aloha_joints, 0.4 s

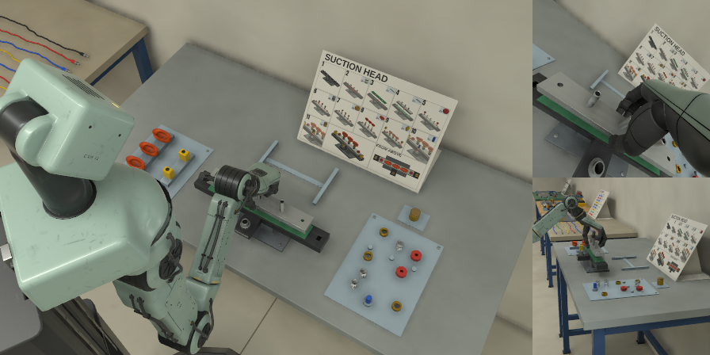R joints -40 -3 130 -5 -91 8, 412 284 121, -1 0 -100, 86 52 -1, 42, tips 19 25 149, 30 86 150, 8 86 150, -14 51 67. Torso joints 730. Base. Camera 104 -464 1326, 24 54 -81, 89 -45 -4
[-0.706, -0.051, 2.267, -0.093, -1.580, 0.135, 0.36, 0.019, 0.025, 0.149, 0.030, 0.086, 0.150, 0.008, 0.086, 0.150, -0.014, 0.051, 0.067, 0.730, 0.000, 0.000, 0.000]

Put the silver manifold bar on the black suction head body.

[-0.707, -0.081, 2.227, -0.095, -1.508, 0.143, 0.23, 0.023, 0.060, 0.138, 0.029, 0.068, 0.145, 0.007, 0.068, 0.144, -0.014, 0.051, 0.068, 0.730, 0.000, 0.000, 0.000]
